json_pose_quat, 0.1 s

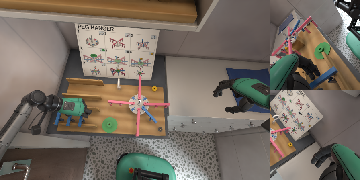R 452 -68 348, -1 -1 -100, 87 50 -2, 40, tips 15 19 124, 23 74 125, 7 74 125, -10 41 66, -22 39 60. L 360 462 96, 7 2 -100, -15 99 1, 25, tips 15 -27 124, 24 -67 126, 7 -67 125, -10 -40 66, -21 -39 60. Base. Camera 256 215 747, 40 2 -92, 18 -98 6
{"right": {"position": [0.452, -0.068, 0.348], "rotation": [0.003, -0.500, -0.866, 0.007], "gripper": 0.040, "thumb": [0.015, 0.019, 0.124], "index": [0.023, 0.074, 0.125], "middle": [0.007, 0.074, 0.125], "ring": [-0.010, 0.041, 0.066], "little": [-0.022, 0.039, 0.060]}, "left": {"position": [0.360, 0.462, 0.096], "rotation": [0.033, -0.075, 0.997, 0.008], "gripper": 0.025, "thumb": [0.015, -0.027, 0.124], "index": [0.024, -0.067, 0.126], "middle": [0.007, -0.067, 0.125], "ring": [-0.010, -0.040, 0.066], "little": [-0.021, -0.039, 0.060]}, "base": [0.000, 0.000, 0.000]}

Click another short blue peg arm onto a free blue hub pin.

{"right": {"index": [0.024, 0.074, 0.126]}, "left": {"position": [0.360, 0.462, 0.097], "gripper": 0.015, "thumb": [0.015, -0.032, 0.124], "index": [0.024, -0.060, 0.126], "middle": [0.007, -0.062, 0.125], "ring": [-0.010, -0.040, 0.065]}}
